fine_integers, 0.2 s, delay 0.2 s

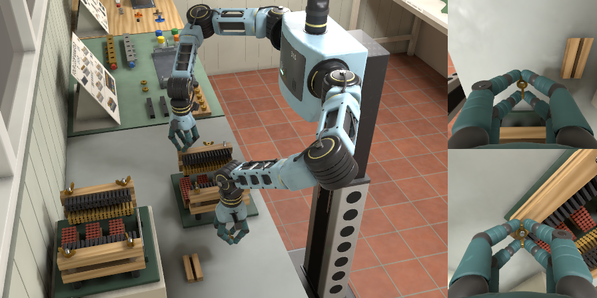R 438 -110 151, -2 1 -100, -70 71 2, 1, tips 19 -9 130, 19 8 131, -19 9 131, -19 -9 131. L 377 281 92, 0 0 -100, 100 -3 0, 0, tips 19 5 131, 19 -9 131, -19 -6 130, -19 8 130. Base. Camera 622 1228 1115, -19 -79 -59, -97 24 -1
43801,-10982,15106,11841,-28997,-285,131,1852,-950,13026,1857,802,13070,-1857,876,13092,-1857,-875,13101,37672,28123,9246,-22507,-21911,-60,0,1876,472,13063,1857,-885,13077,-1857,-572,13048,-1857,802,13014,0,0,0

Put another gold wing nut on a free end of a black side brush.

43185,-11725,16727,11842,-28992,-278,6078,1852,-4076,13116,1857,4052,13071,-1857,4027,13096,-1857,-4036,13089,34334,17710,15922,-16479,-26737,-81,0,1863,-1738,11721,1857,2374,10911,-1857,2423,10950,-1857,-2246,10931,10,1,0
